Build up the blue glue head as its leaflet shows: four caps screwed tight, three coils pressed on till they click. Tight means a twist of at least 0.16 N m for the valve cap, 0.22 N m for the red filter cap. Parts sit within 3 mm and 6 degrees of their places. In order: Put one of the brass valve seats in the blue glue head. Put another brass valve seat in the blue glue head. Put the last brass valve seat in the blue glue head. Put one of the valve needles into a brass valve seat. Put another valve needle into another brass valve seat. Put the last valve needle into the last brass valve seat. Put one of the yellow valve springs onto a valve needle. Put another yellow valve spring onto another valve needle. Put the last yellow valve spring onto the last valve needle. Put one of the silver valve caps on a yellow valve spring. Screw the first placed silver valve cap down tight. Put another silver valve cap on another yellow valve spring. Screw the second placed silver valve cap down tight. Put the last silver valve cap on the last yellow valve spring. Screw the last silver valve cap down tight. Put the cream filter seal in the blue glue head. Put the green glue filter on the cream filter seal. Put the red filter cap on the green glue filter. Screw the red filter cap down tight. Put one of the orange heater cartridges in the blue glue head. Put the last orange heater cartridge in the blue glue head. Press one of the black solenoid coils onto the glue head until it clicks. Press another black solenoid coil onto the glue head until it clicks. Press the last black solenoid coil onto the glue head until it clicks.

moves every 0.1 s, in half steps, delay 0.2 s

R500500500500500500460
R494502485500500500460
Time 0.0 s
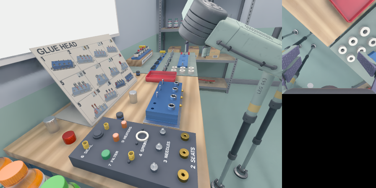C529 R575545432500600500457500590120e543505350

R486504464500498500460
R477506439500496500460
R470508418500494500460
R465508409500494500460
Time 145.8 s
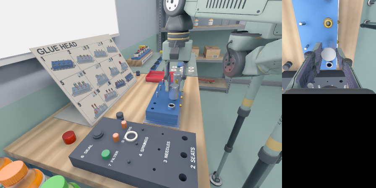C529 R529553354500600500594500465032e589507288

R500500500500570500500e471544486
R500500500500590500500e473542489
R500500500500592500500e487522494
R500500500500592500500e500500500
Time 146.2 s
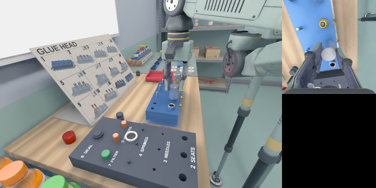C529 R529553354500600500576500436032e585513286

R500500500500592500500e500500500
R500500500500592500500e498504500
R500500500500590500500e502496502
R500500500500574500500e500500500
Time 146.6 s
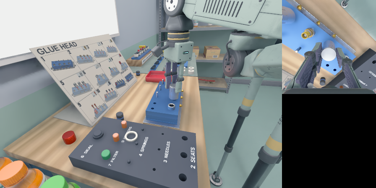C529 R529553354500600500516500401032e584514286

R500500500500554500500
R502500500500530498500
R502500500500512498500
hold
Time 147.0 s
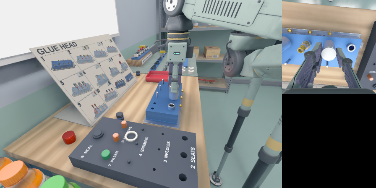C529 R529553354499600500469500405032e583516286

hold
R500500500500500500500
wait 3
R500500500500500500515
R500500500500500500509
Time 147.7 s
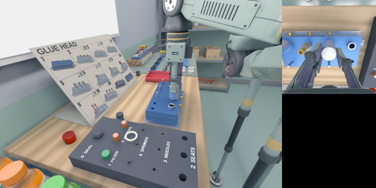C529 R529553355500600500466500406032e582516286

hold
hold
R500494500
R502472500
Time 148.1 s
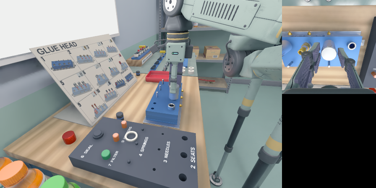C529 R529553355500600500466500406041e582516285

R501456508500494500506e497468512
R488458533500470500500e485438526
R472470561500442500500e453436537
R462486578500420498500e420458541
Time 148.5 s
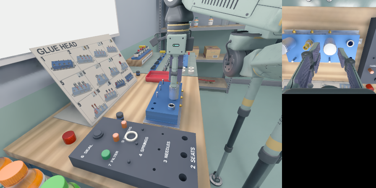C529 R528545358500600500476500403045e581509288

R459496588500408500500e394488543
R459498590500402500500e391498549
R460498592502402502500e402494556
R460500596502402502500e414484564
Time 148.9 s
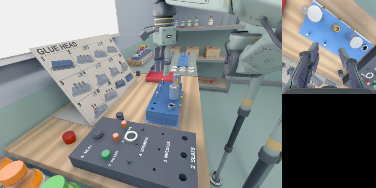C529 R519543376501600499541499409047e560503299

R460504596500402500500e413492570
R458506594500402500500e410508574
R456506593502402502500e422506577
R456502597502400502500e431502582
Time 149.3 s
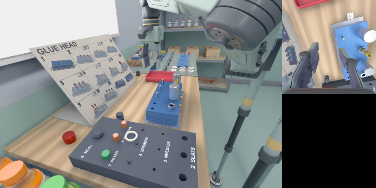C529 R511544397501600499592499461047e540501314

R458500596502402502500e437506585
R459502590500404502500e445508584
R457502589500402502500e453504587
R458502594502400502500e457510589
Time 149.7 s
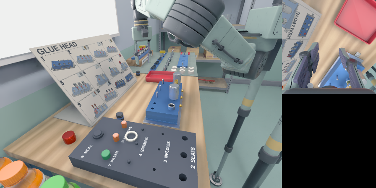C529 R501544418501600499594499534047e526502334

R462504594502402502500e467506589
R460508596502402502500
R458508596502402502500e478506598
R454508593500402502500
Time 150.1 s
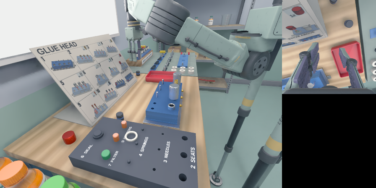C529 R493545439501600500545500589047e518502355

R449510590500402502500
R441512583502402502500
R433520570502402502500e503512591
R421532551502402502500e504518585
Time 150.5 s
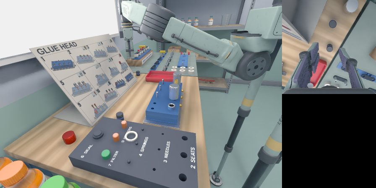C529 R482546459501600499472501596047e516504378

R413540534503404506500e504526567
R417544516510412517500e498518518
R427540507515426528500
R448534500511454522500
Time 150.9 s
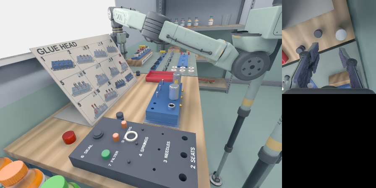C529 R464554468496600502415495553047e517509393

R470532498507478511500
R486522498
R496510500
hold
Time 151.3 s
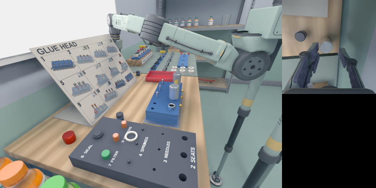C529 R457561468485599505407484532047e515511390

hold
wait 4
R498502498
hold
R500500500
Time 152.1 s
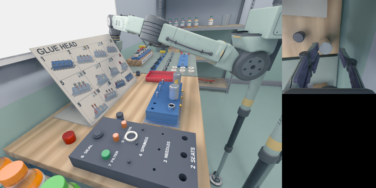C529 R457561468485599505407484532047e515511390

hold
R502502500500500498500
R504516499499500494500
R506530497497500490500
R504532497
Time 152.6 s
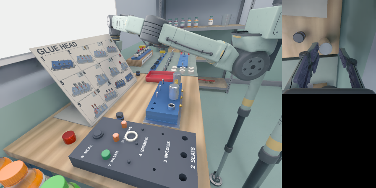C529 R457562468486599505406485532047e515512390

R502526498498500498500
R500514500
hold
R500502500
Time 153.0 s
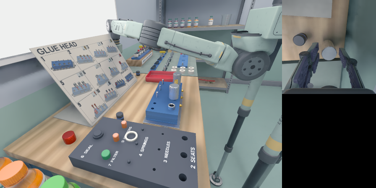C529 R458568467490599504406489532047e514515390

R500502500500500500476
R500500500
hold
hold
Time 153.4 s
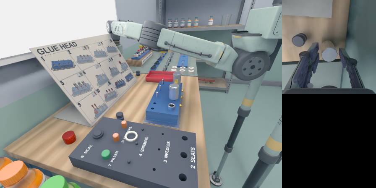C529 R457568467490599503406489532044e514515390

hold
hold
hold
hold
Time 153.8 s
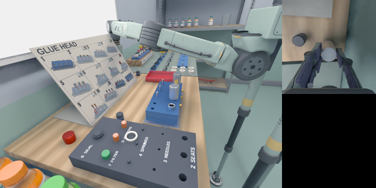C529 R458568467490599503406489532032e514515390

R502478500
R506450499e510472503
R528424489497496490500e515462510
R551416480493494479500e519466512
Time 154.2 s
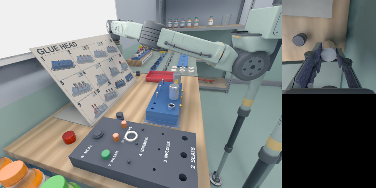C529 R458565467490599504406489532032e515512391

R568418472494492483500e514458482
R575428465497490494500e511450445
R579440449498490498500e509456414
R579452435500490498500e504470402
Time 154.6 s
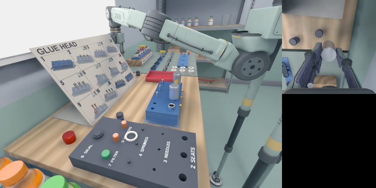C529 R469548463499600500404499528032e518502386

R572468420500488496500e507480396
R568478410499488496500e505498394
R564488407498490498500e511504393
R558492408498490498500
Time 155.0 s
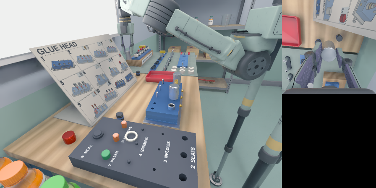C529 R486538447499600500402499520032e519498362

R560492403498488498500
R561492399500488498500
R561492401500490498500
R562492403499490496500e552496408
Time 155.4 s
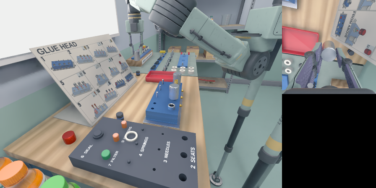C529 R499536427499600500401499512032e526497340

R560492405499490496500
R558492404498490498500e565502413
R560494403498488498500e579498415
R560494405498488498500e581506419
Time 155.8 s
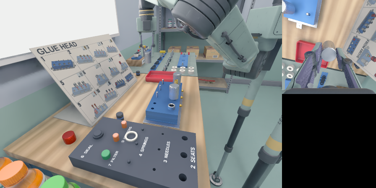C529 R512535406499600501400499504032e539497319

R560492407498490498500
R560494405498490498500
R558498406500490498500e585532432
R553508414500490498500e608514441
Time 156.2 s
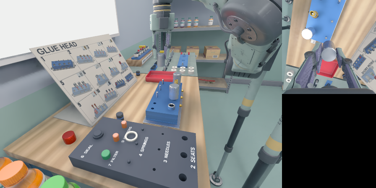C529 R526533385499600500400499496032e557501302

R535538442498494498500e596502459
R515564476e557500481
R501562492e528506489
R499544496
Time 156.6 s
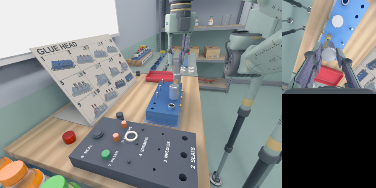C529 R535538370500600500400500491032e575503292

R500522498
R500510500
hold
hold
